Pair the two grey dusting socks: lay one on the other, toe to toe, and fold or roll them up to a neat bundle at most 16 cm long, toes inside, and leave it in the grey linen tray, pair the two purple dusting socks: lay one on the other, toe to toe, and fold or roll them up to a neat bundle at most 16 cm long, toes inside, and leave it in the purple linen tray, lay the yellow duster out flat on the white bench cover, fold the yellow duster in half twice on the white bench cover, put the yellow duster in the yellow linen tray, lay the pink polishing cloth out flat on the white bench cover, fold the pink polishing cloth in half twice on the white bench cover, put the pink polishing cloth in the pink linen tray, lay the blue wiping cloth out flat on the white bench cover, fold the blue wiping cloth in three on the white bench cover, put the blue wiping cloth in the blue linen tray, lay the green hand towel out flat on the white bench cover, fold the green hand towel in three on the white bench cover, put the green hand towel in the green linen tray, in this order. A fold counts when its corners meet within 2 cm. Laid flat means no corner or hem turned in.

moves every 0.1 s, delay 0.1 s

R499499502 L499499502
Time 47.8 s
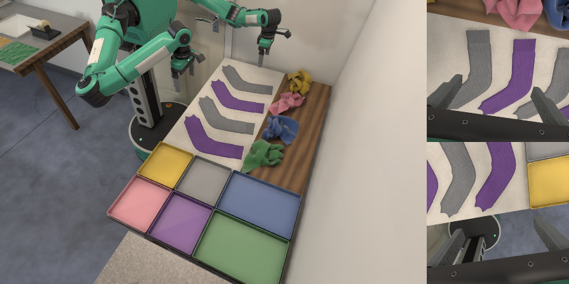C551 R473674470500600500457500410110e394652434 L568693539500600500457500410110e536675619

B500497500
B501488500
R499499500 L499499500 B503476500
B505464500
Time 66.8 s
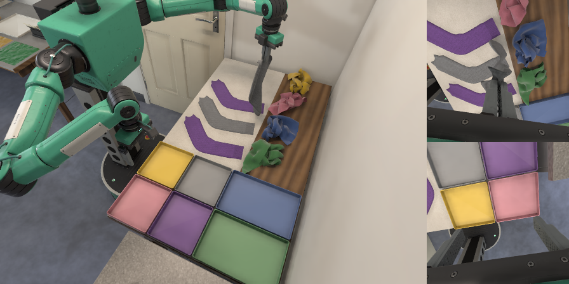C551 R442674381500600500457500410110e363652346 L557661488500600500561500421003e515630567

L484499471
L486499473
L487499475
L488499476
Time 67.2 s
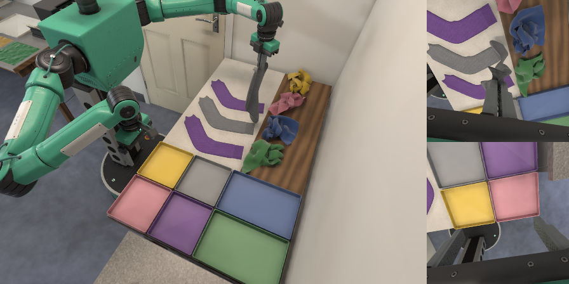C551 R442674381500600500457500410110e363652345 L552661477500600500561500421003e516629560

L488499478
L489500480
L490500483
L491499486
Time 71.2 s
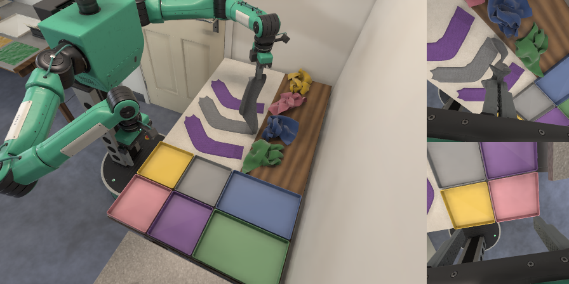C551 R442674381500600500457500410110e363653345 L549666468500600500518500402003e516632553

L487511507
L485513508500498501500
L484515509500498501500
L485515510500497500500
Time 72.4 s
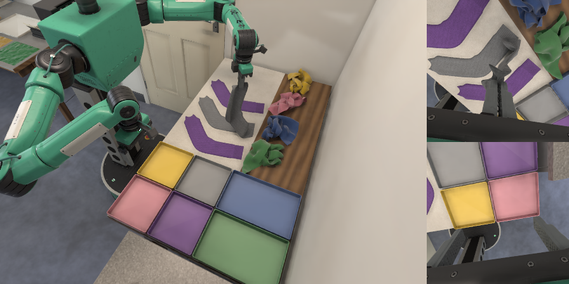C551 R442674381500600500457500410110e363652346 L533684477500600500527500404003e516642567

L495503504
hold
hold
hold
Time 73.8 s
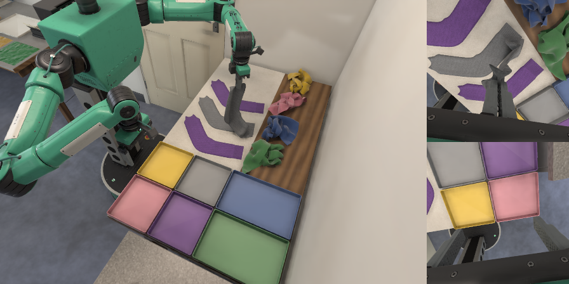C551 R442674381500600500457500410110e363652346 L531686478500600500528500404003e515643569

L488509506499497500500
L486511507499497500500
L484513508500497500500
L483515509500496500500
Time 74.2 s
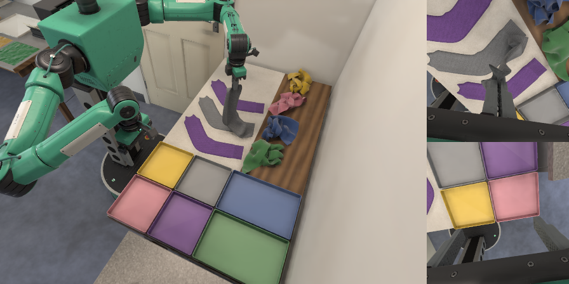C551 R442674381500600500457500410110e363652346 L526690480500600500532500405003e515645572

L482517510500495500500
L481519512500495500500
L481520513500496501500
L481520514500495501500
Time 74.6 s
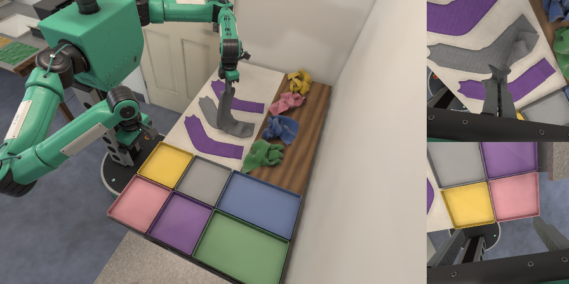C551 R442674381500600500457500410110e363652346 L519697483501600500538500407003e514649576

L482521515500495500500
L483521516500495500500
L485520517500495500500e495507514
L485519516500495500500
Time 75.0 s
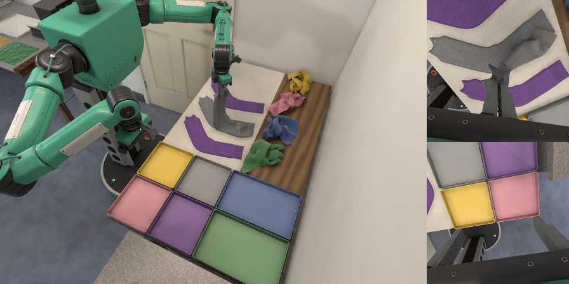C551 R442674381500600500457500410110e363652346 L511707490500600500545500411003e511654584

L487519515500496500500
L488519515500496500500
L491516514500496500500
L492513512500496500500
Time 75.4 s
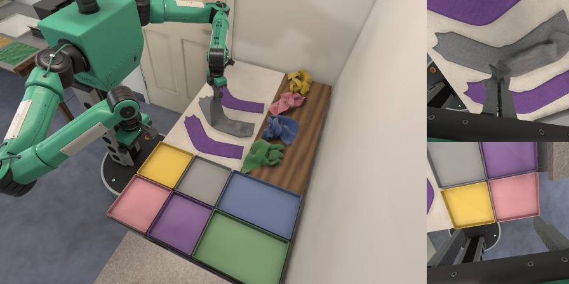C551 R442674381500600500457500410110e363652346 L506715496500600500550500414003e509657589

L494511511500497500500
L495509509500498500500
L496505506
hold
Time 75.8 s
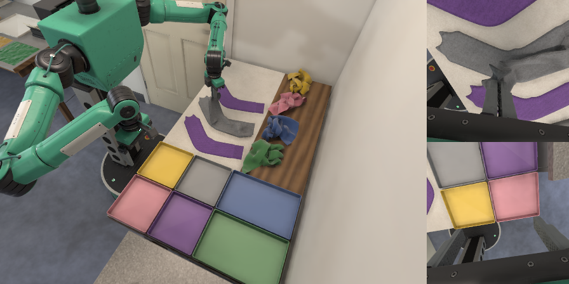C551 R442674381500600500457500410110e363652346 L504720500500600500554500416003e507659593

hold
hold
hold
L499501503
L497504506500499500500
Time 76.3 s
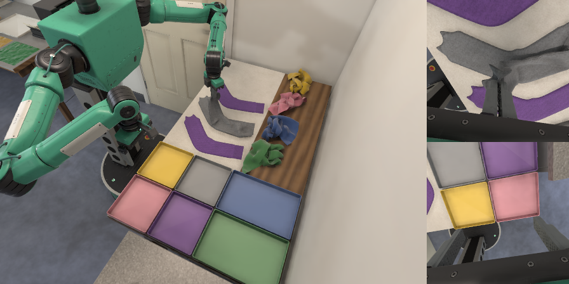C551 R442674381500600500457500410110e363652346 L504720500500600500554500416003e507659593

L495508510
L494510513500499500500
L493513516499498500500
L492516518
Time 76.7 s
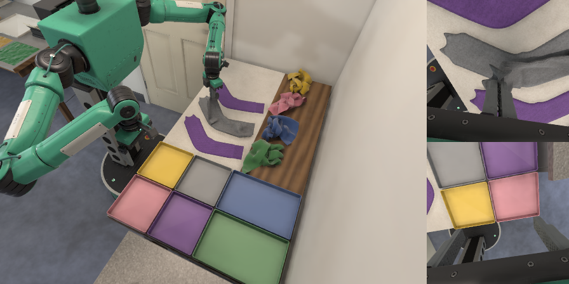C551 R442674381500600500457500410110e363652346 L502724504500600500555500416003e506660596

L492519520500498500500
L492521520500498500500e491503516
L492523520500498500500e491503515
L493524519500498500500
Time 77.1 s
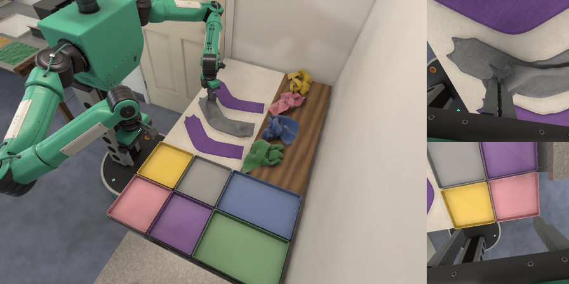C551 R442674381500600500457500410110e363652346 L499732512500600500557500418003e502662603

L493525518500498500500
L493525517500498500500
L494524514500498500500
L495522512500498500500
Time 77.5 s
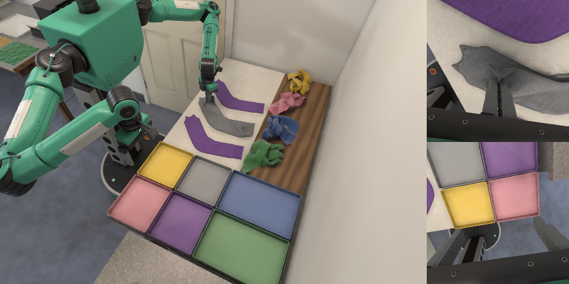C551 R442674381500600500457500410110e363652346 L496744520500600500560500420003e497666610

L495519511
L496516509499499500500
L497513507
L498509505500499500500
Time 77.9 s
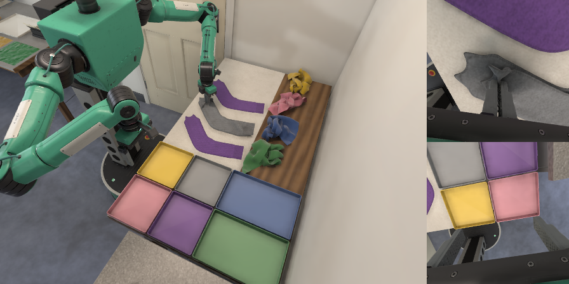C551 R442674381500600500457500410110e363652346 L495751523500600500561500421003e495667612

L499504503
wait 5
L500499500
hold
hold
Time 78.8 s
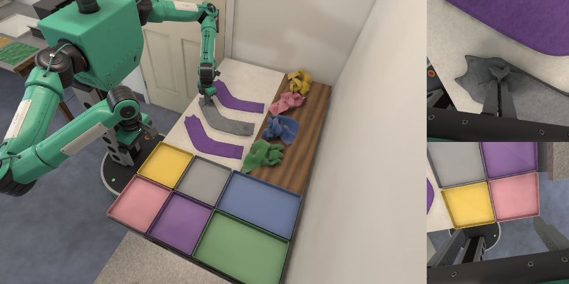C551 R442674381500600500457500410110e363652346 L495753524500600500561500421003e494668612

L499500500
hold
L499499500500500499514
L498499502500500499506
L496499503500500500507
L496499505
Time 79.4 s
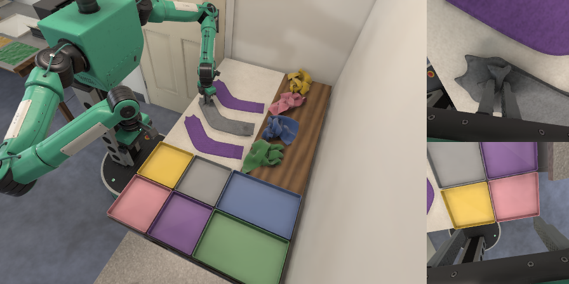C551 R442674381500600500457500410110e363652346 L494753524500600500561500421008e494668612

L496499505500500500518
L496500505
L496500504500500500509
L497499504
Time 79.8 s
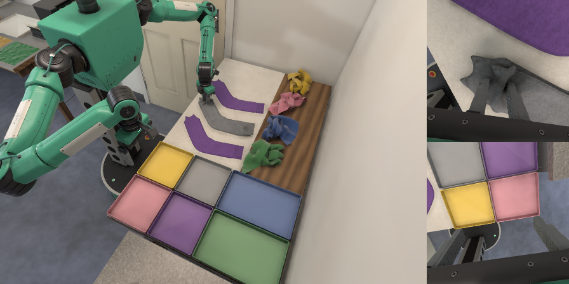C551 R442674381500600500457500410110e363652346 L493753526500600500561500421036e493668614

L497498504
L499492503e501493502
L501485501e503491501
L502476498
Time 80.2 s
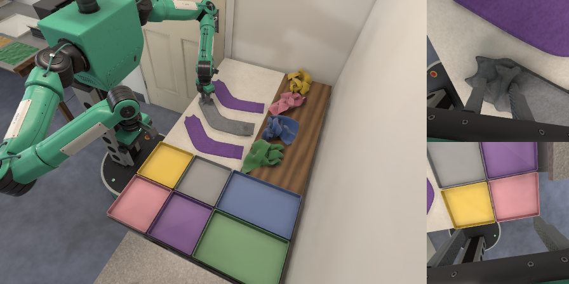C551 R442674381500600500457500410110e363652346 L492751527500600500561500421036e493667615

L502471497
L503468496
L504470496
L503474497
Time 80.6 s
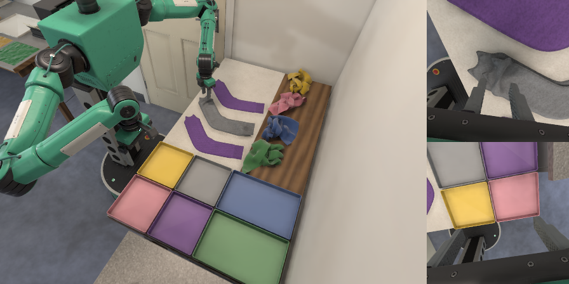C551 R442674381500600500457500410110e363652346 L494738525500600500561500421036e494661616

L502480498
L501488499
L500495500
hold
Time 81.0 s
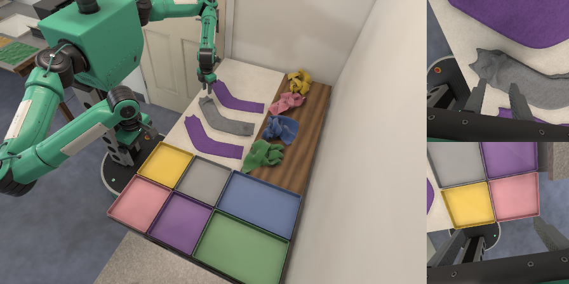C551 R442674381500600500457500410110e363652346 L495732524500600500561500421036e494660616

hold
R504501506500500500494e508499500 L499504501500500500496
R510502512500499500488e515496500 L499509501500500500493
R515503516500498500500e521494500 L500514502
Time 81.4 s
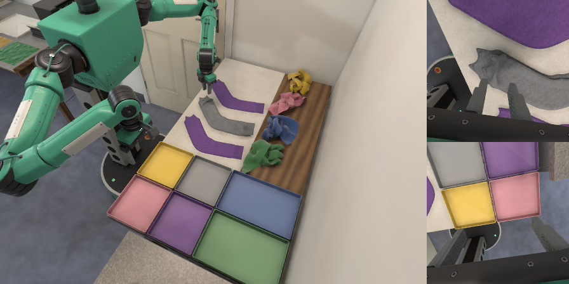C551 R443674383500600500457500410098e364652345 L495733524500600500561500421029e494660616

R518503518500498500495e523493500 L500517502500499500497
R519504520e526491501 L499519501
R520504522500498499494e525487501 L498519501
R522506524500498499500e528485502 L497521502
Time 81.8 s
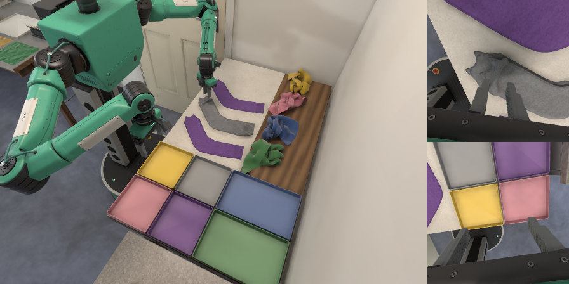C551 R451676390499600500459500409087e373649346 L495741525500600500562500421026e494662615

R525506525500498499494e534490505 L498521502e500507497
R528507527500497500500e540499508 L498521501e501506496
R529508529500497500494e542504511 L499519501
R531510531500497500500 L498516501
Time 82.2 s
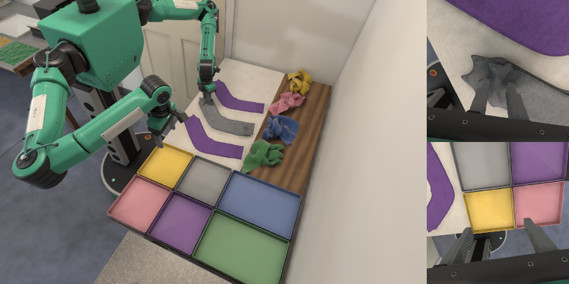C551 R462679401499600500463500407075e386645348 L494750525500600500562500421026e494665614

R532509531500497499495 L499511501499500500505
R533510532500497499500 L498506501
R534511533500497499494 L497501502500500500505
R535513535500497500500 L497500503
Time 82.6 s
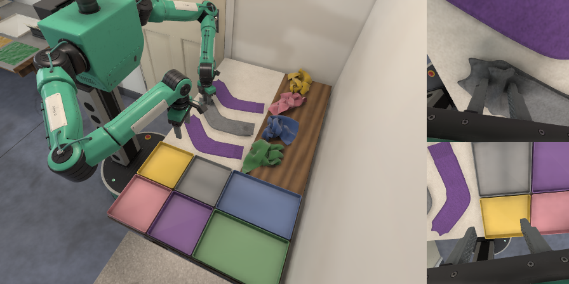C551 R478684416500600500468500405064e409648357 L494754526500600500562500421037e493667614

R536515535500497500494 L497500503500500500505
R537516536500497499500 L497500503
R537517536500497499494 L497500503500500500505
R536517536500496499500 L497500503
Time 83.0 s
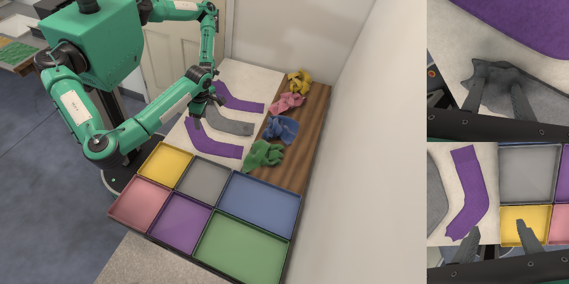C551 R494692431499600500472499404052e427651369 L493754527500600499562500421047e493667615

R536518536501496499494 L497500502500500500505
R536519534501497499500 L497500503
R535521532500497499494 L497500503501500500505
R534521531500497499500 L496500503
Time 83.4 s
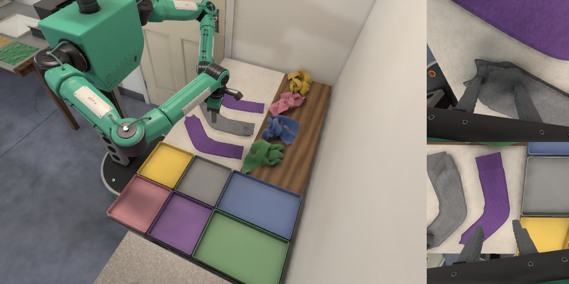C551 R508699444499600500476500403040e437654380 L492754528500600499562499421056e492667615

R533522530500497499495 L497500502
R532523529500496499500 L497500502500500500497
R530524529500496499494
R528524527500497499500 L498495501
